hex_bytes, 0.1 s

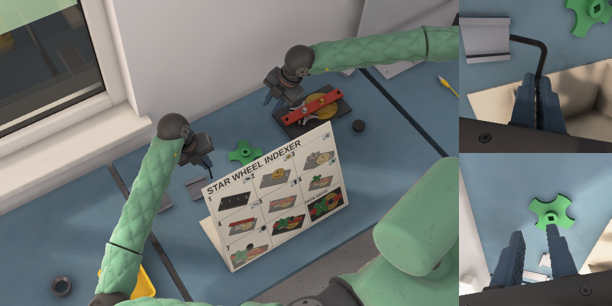R 110 1468 1118, -35 94 -4, 74 25 -63, 25. L -85 1513 939, 39 92 4, 88 -39 26, 5. Base. Camera 1647, -1 84 54, 100 1 0

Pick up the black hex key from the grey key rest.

70678E8038A27A16B8C6D83289A7947457FF843FFF800800800
